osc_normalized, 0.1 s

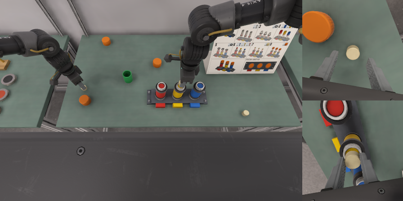R 458 -146 166, 0 0 -100, 100 -8 0, 28. L 513 394 55, 0 1 -100, 71 71 0, 56. Base. Camera 111 0 718, 41 0 -91, 0 -100 0

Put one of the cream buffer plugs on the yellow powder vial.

[-0.002, 0.000, -0.010, 0.000, 0.000, 0.000, 1.00, 0.001, -0.001, -0.016, 0.000, 0.000, 0.000, -0.01, 0.000, 0.000, 0.000]
